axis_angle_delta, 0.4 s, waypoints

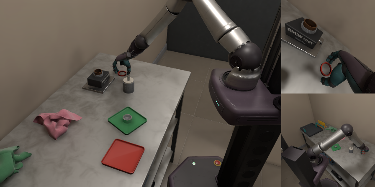R 530 -390 14, 0 0 -100, 88 -47 0, 57, tips 15 10 124, 24 83 126, 6 82 125, -10 41 61, -21 40 55. Base. Camera 483 784 766, -4 -79 -61, -100 4 2

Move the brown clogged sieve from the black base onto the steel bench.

position: 1.8 1.3 5.0; rotation: 0.23 0.23 0.95 0.6; gripper: 6.0; thumb: 0.0 -0.1 0.0; index: 0.0 0.1 0.0; middle: 0.0 0.2 0.0; ring: 0.0 0.0 0.2; little: 0.1 -0.1 0.3
base: 0.0 0.0 0.0
